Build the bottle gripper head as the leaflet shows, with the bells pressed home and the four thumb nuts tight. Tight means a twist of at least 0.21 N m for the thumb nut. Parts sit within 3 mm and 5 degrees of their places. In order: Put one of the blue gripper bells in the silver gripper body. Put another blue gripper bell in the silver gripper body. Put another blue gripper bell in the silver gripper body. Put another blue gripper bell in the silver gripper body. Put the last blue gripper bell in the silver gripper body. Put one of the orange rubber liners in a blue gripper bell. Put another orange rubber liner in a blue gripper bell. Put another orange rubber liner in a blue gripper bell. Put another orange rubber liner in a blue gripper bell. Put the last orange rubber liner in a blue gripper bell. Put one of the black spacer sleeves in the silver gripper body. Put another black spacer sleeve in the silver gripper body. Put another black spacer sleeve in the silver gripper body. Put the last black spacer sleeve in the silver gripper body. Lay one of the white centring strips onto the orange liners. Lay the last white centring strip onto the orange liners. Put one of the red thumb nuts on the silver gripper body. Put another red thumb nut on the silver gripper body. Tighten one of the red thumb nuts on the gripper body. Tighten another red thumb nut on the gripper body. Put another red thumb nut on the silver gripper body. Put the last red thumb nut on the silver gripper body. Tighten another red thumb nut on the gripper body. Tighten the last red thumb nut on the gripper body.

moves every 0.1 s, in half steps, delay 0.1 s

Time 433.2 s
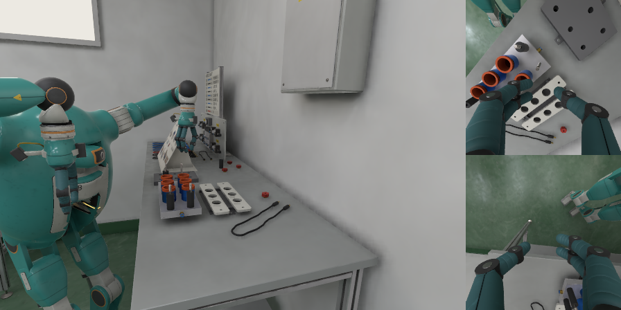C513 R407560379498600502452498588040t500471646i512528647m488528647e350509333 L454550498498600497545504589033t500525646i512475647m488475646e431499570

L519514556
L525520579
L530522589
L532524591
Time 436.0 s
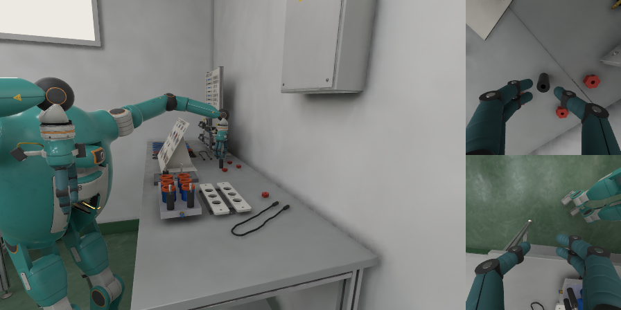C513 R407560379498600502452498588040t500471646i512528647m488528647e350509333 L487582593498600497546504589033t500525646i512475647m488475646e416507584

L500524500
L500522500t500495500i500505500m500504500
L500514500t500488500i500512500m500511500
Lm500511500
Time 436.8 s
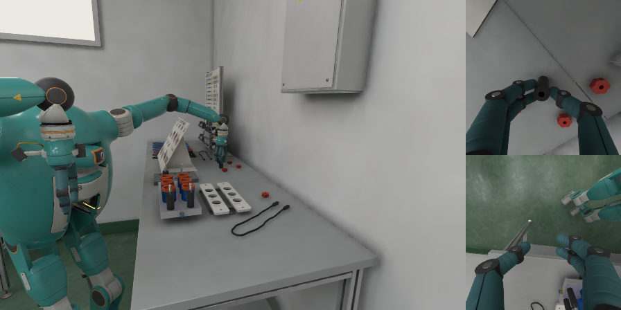C513 R407560379498600502452498588040t500471646i512528647m488528647e350509333 L487587593498600497546504589016t500516645i512483647m488484646e417507584

Lt500493498i500508498m500504499
hold
L498496498i500508497
L497474492
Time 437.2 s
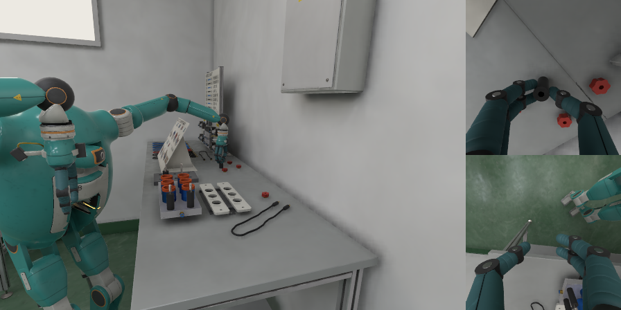C513 R407560379498600502452498588040t500471646i512528647m488528647e350509333 L486586593498600497546504589015t500516645i512483647m488485646e417507584

L492450479
L482442454500502500500
L472446431500504500500
L467452419500506500500t500492497
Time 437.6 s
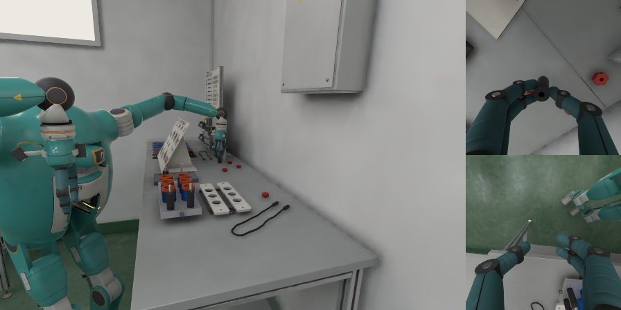C513 R407560379498600502452498588040t500471646i512528647m488528647e350509333 L484577586498600497547504588015t500516645i512483646m488485646e412505586

L466456414t500491496i500509497m500505498
L466462413500504502500t500489496i500510497m500506498
L464466410498506502500
L462470408498506500500t500489496i500511496m500507498e494504503
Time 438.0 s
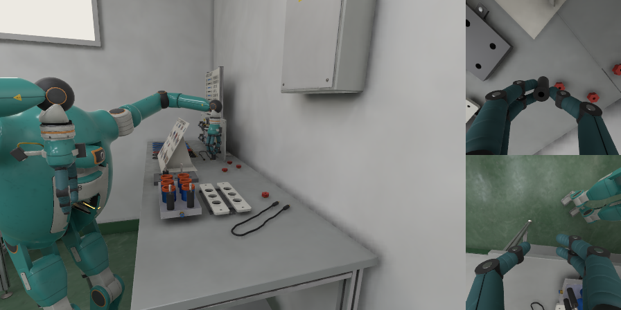C513 R407560379498600502452498588040t500471646i512528647m488528647e350509333 L476567567498600498550503586015t500516645i512483646m488485646e406503588

L462472408498506500500
L464474408
L464472408498504502500t500491497i500510497m500505499
L462472408498506502500t500493498i500508498m500504499
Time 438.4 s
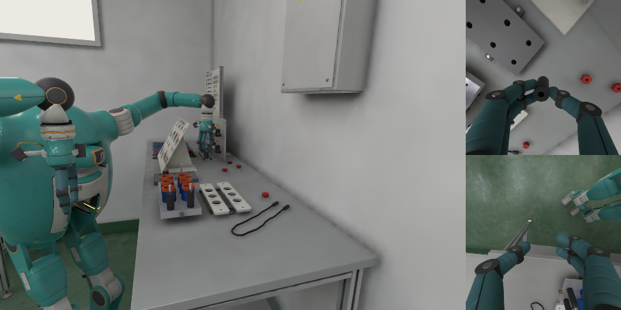C513 R407560379498600502452498588040t500471646i512528647m488528647e350509333 L468561547498600498553503584015t500516645i512483646m488485646e405503588

L462474408498506502500t500492497i500509497
L462474410500506502500t500493497i500508497
L464472408500506500500t500491496i500509496m500505498
L464472408498506500500t500493497i500508497m500504498
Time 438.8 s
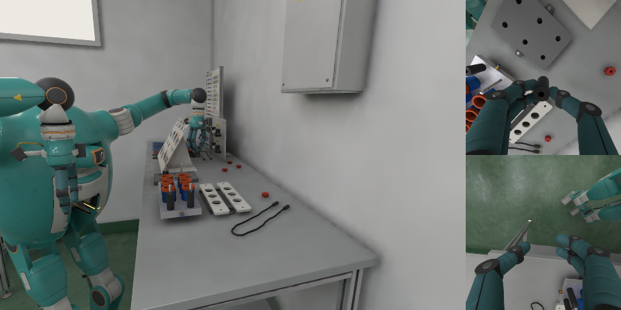C513 R407560379498600502452498588040t500471646i512528647m488528647e350509333 L460555527498600498557503582015t500516645i512483647m488485646e412503585

L462472408
L462476408498504502500
L464482410500506502500e559488451
L471500427500506500500
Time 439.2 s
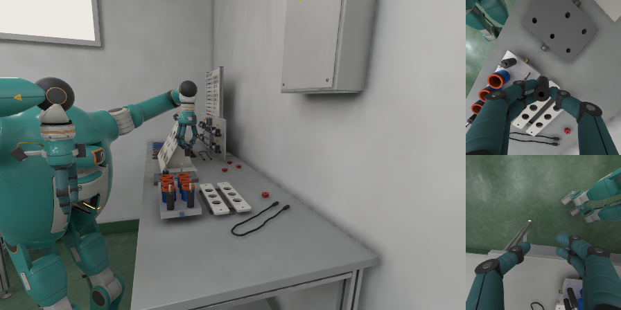C513 R407560379498600502452498588040t500471646i512528647m488528647e350509333 L452549506498600498560503580015t500516645i512483646m488485645e424502578

L477514448498504500500m500503499
L488514475
hold
hold
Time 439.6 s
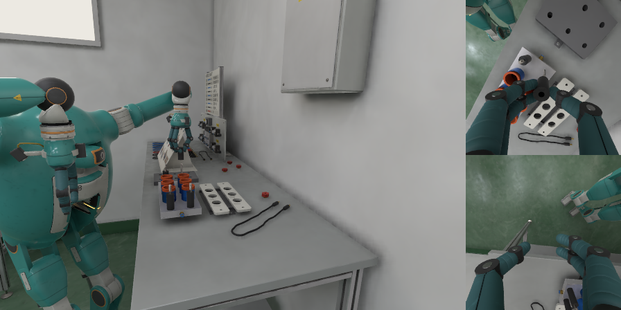C513 R407560379498600502452498588040t500471646i512528647m488528647e350509333 L448551497498600498562503578015t500516645i512483646m488485645e432500570

L500500500
L500502500
L502510502
L502520504
L502524502
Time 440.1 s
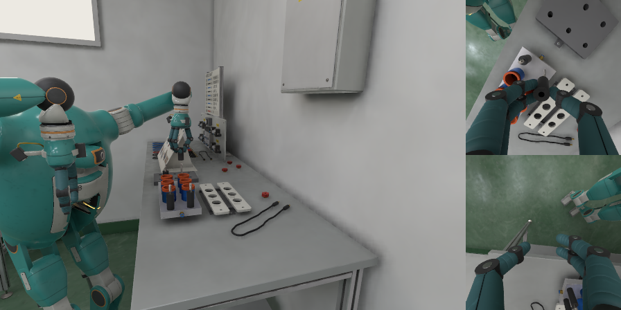C513 R407560379498600502452498588040t500471646i512528647m488528647e350509333 L448552497497600497562504578015t500516645i512483646m488485645e432501571

L500520500
L500512500
L500504500
hold
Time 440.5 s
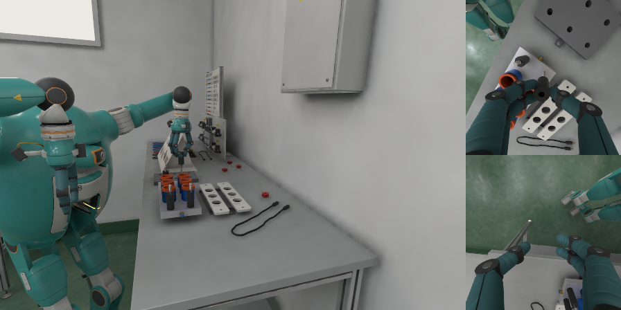C513 R407560379498600502452498588040t500471646i512528647m488528647e350509333 L448556497497600497562504578015t500516645i512483646m488485645e432502571

hold
L500530500
L500562500
L498572500
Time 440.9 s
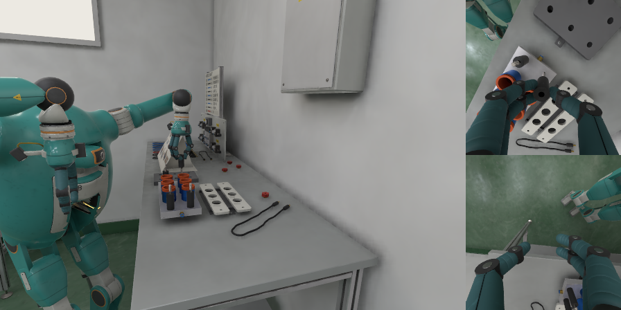C513 R407560379498600502452498588040t500471646i512528647m488528647e350509333 L448563497497600497562504578015t500516645i512483646m488485645e432503571

L498568500t500491497i500509497m500504499
L498550500t500490496i500510496m500505498
L498532500t500492497i500508498m500504499
L498516500500502500500t500497499i500503499m500501499
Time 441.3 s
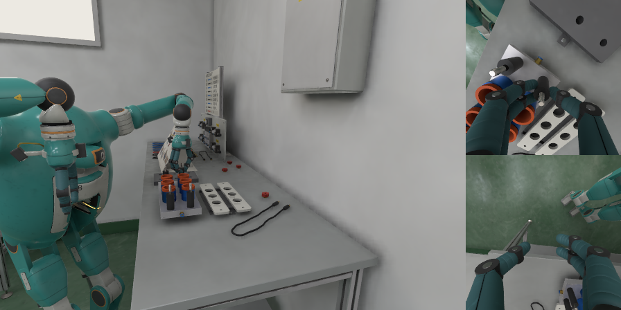C513 R407560379498600502452498588040t500471646i512528647m488528647e350509333 L448574497498600497562504578015t500516645i512483646m488485645e434506571

Lt500501500i500499500m500499500
Lt500502500i500497500m500497500
Lt500503500i500496500m500496500
Lt500503500i500496500m500496500
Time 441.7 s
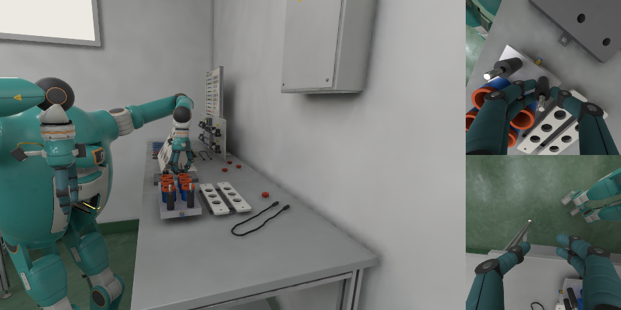C513 R407560379498600502452498588040t500471646i512528647m488528647e350509333 L448575497497600497563504578019t500519645i512482646m488483645e434506571

Li500498500
Lt500502500i500499500
L502494500t500502500m500498501
L502464500
L502430500500504500500t500498500i500503500m500502501
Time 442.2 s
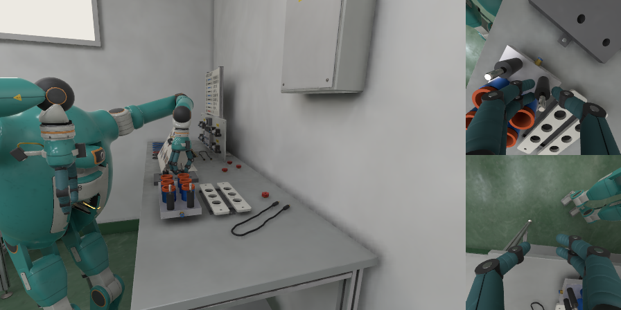C513 R407560379498600502452498588040t500471646i512528647m488528647e350509333 L448574497497600497563504578025t500522645i512479646m488480646e434506571

L510406497500518500500i500502500m500501500e492472495
L521400494502534500500i500502500m500502500
L533424489502560500500t500496499i500503499m500503499
L545462486502582500500t500501500i500499500m500499500
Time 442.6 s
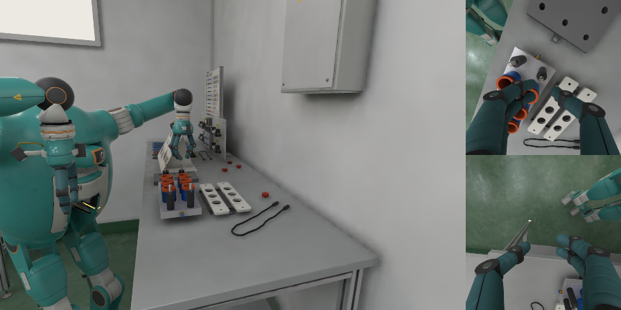C513 R407560379498600502452498588040t500471646i512528647m488528647e350509333 L450555497498600498573503568023t500520645i512481646m488481646e433501570

L552492485502594500500t500496499i500503499m500503499
L554514485502598500500t500501501i500500501m500500501
L554524485500600500500
L554528485500600500500
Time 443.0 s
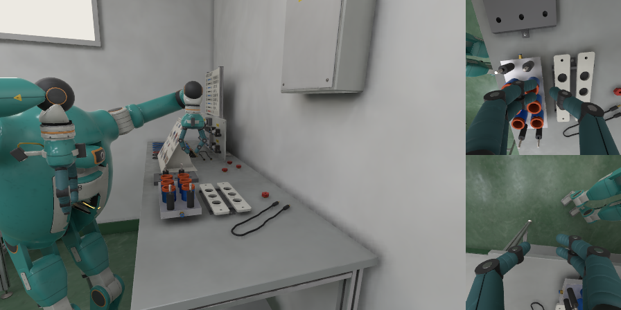C513 R407560379498600502452498588040t500471646i512528647m488528647e350509333 L463553493496600501600504498019t500518645i512482646m488482646e441503562

L554530485500600500500e525514470
L554530485500602498500e523514470
L552528485500600498500e521512472
L552528485500600500500e521516472
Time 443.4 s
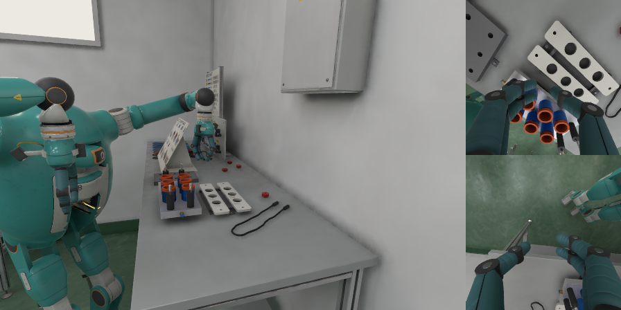C513 R407560379498600502452498588040t500471646i512528647m488528647e350509333 L473558491497600502577504437021t500519646i512482647m488482647e445506557

L554528485500600500500
L554526485498600498500
L552528485500600498500
L552530485500600500500
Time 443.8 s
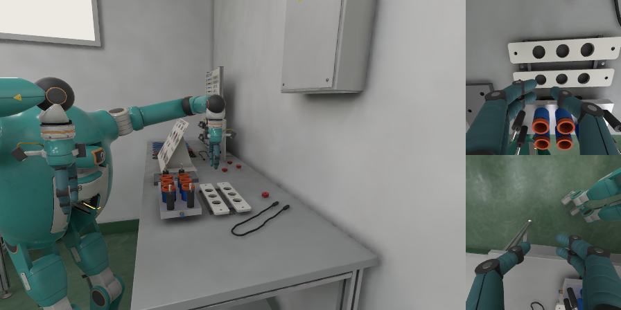C513 R407560379498600502452498588040t500471646i512528647m488528647e350509333 L485564487500600503513503401021t500519646i512482647m488482647e449510551

L554530485500600500500
L554528485500600500500
L554530485500600500500e513516467
L551534487500598500500
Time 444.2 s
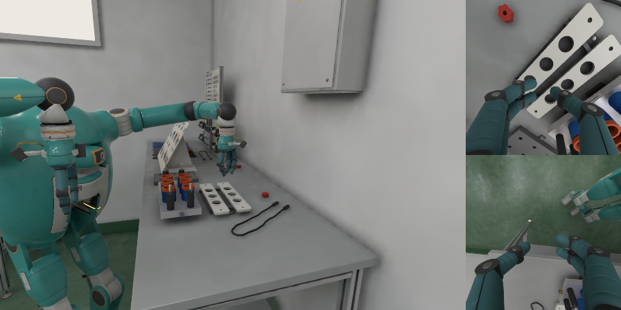C513 R407560379498600502452498588040t500471646i512528647m488528647e350509333 L497570484501600502441502419021t500519646i512482647m488482647e454516544

L541542490500578498500
L527550492500554500500
L514530495500530500500
L504508498
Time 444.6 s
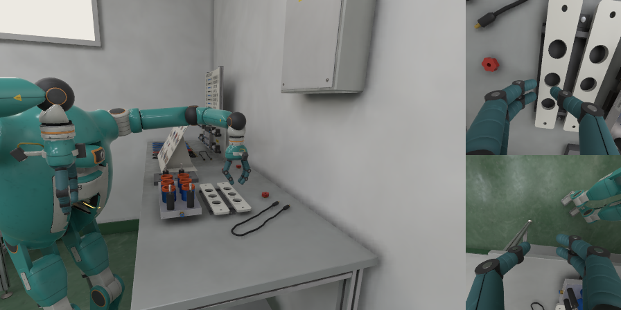C513 R407560379498600502452498588040t500471646i512528647m488528647e350509333 L506580482502600500406502466021t500519646i512482647m488482647e456521538

hold
hold
L500526502500498500500
L498550502500496500500
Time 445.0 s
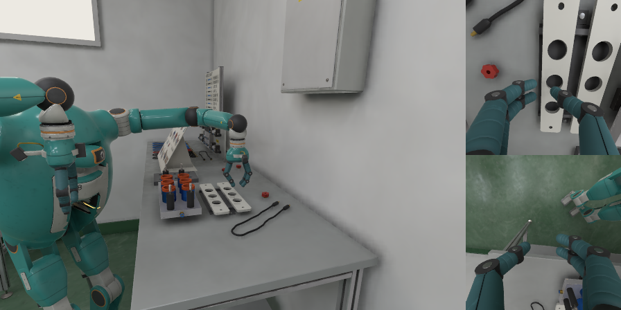C513 R407560379498600502452498588040t500471646i512528647m488528647e350509333 L507581481502600500405502470021t500519646i512482647m488482647e456521537

L498544502
L500526502
L500520500
L500520500t500495500i500505500m500505500
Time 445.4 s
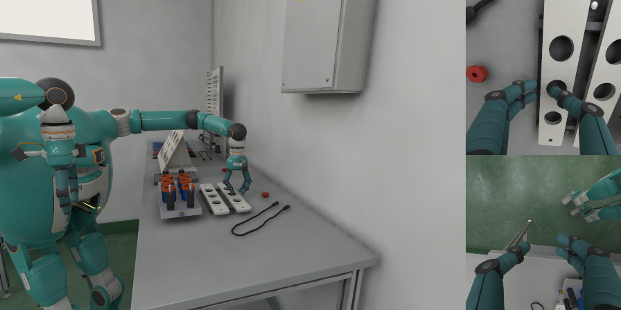C513 R407560379498600502452498588040t500471646i512528647m488528647e350509333 L507589482502600500405502468021t500519646i512482647m488482647e456525538

L500512500t500494500m500506500
L500504500t500494500i500506500m500506500
Lt500494500i500506500m500506500
Lt500494500i500506500m500506500
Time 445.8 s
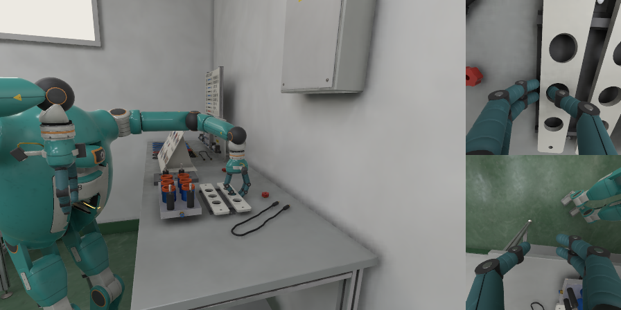C513 R407560379498600502452498588040t500471646i512528647m488528647e350509333 L507592482502600500405502468011t500514646i512486647m488487647e456526537

Lt500494500i500506500m500504500
Lt500493496i500506497m500506497
Lt500486492i500511494m500512494
Lt500481489i500515492m500516492
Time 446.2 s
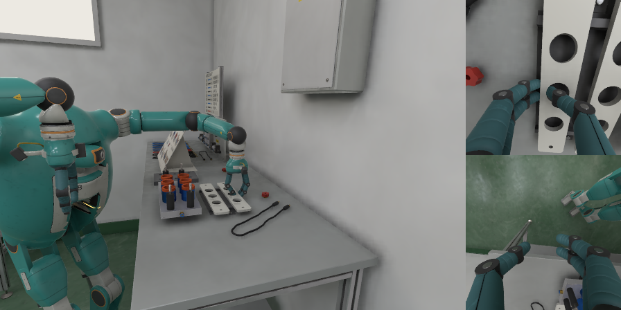C513 R407560379498600502452498588040t500471646i512528647m488528647e350509333 L507592482502600500405502468005t500511646i512489647m488489647e456526538

L500494500m500515493
L498470498
L492442495
L473430491
